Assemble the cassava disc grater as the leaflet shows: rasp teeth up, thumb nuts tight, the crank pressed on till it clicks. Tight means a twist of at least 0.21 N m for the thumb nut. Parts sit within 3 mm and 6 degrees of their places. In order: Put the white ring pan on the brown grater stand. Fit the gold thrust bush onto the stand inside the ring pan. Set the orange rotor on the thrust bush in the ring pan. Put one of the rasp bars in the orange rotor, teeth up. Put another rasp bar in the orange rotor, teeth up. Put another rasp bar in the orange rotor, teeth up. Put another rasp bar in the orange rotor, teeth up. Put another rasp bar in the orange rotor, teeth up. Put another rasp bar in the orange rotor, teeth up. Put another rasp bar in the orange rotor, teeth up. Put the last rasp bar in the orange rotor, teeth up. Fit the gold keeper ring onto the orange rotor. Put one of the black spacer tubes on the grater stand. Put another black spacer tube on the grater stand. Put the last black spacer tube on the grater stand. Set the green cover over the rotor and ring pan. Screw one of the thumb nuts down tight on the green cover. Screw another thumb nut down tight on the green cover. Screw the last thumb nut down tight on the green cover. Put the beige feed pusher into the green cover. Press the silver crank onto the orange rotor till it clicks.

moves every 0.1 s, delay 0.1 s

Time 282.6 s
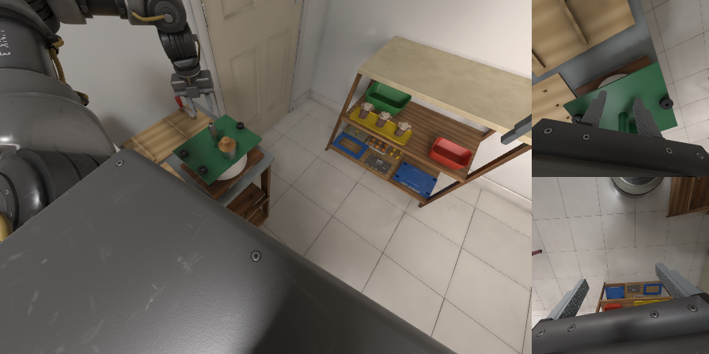C560 R632571300500600500415500553110e625493238 L444614379501600499597499525045e399527344 E532559

L468528545501479501500
L468528545501479501500e513524512
L468528545501480501500e518527514
L468528544501480501500e525527516
L471527541501481501500e534529519
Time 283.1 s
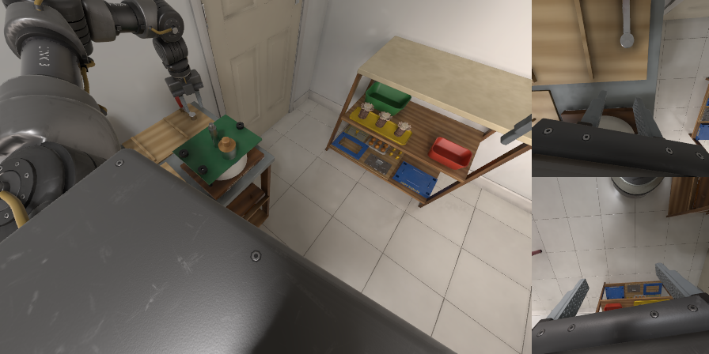C560 R632571300500600500415500553110e625493238 L426629403500600499580500559045e409539351 E532559

L477528532501484500500
L483528523501488500500
L490526513501494501500
L496523506
L499514501
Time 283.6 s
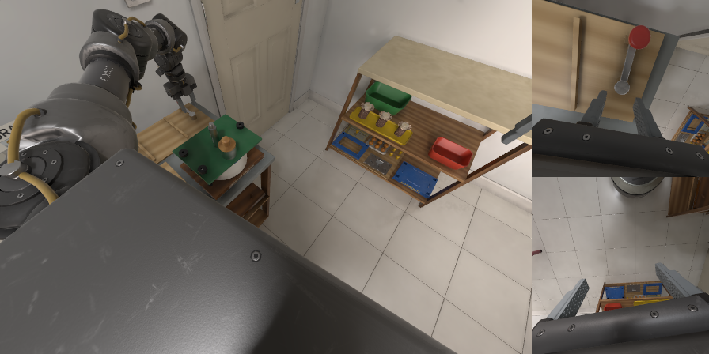C560 R632571300500600500415500553110e625493238 L417643416501600499566500576045e425555357 E532559

L500505500
hold
L500500500
L500501500
L500506502
